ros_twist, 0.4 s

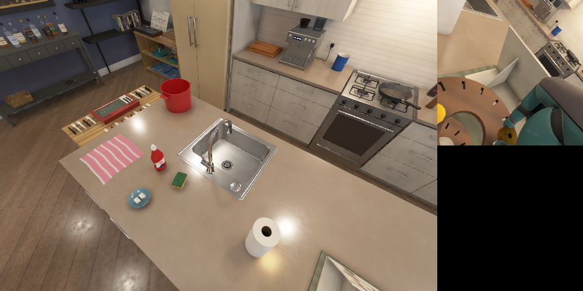R 606 235 1190, 2 -2 -100, 99 15 2, 2, tips 15 31 122, 16 63 122, 7 33 73, -8 29 66, -17 30 58. Base. Camera 673 801 1932, 61 22 -76, 36 -93 2

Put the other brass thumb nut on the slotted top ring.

twist: {linear: {x: -0.005, y: -0.002, z: -0.008}, angular: {x: 0.00, y: 0.00, z: 0.00}}
gripper: {position: 0.000}
thumb: {thumb_x: 0.000, thumb_y: 0.000, thumb_z: 0.000}
index: {index_x: 0.000, index_y: 0.000, index_z: 0.000}
middle: {middle_x: 0.000, middle_y: 0.000, middle_z: 0.000}
ring: {ring_x: 0.000, ring_y: 0.000, ring_z: 0.000}
little: {little_x: 0.000, little_y: 0.000, little_z: 0.000}
cmd_vel: {linear: {x: 0.000, y: 0.000}, angular: {z: 0.000}}
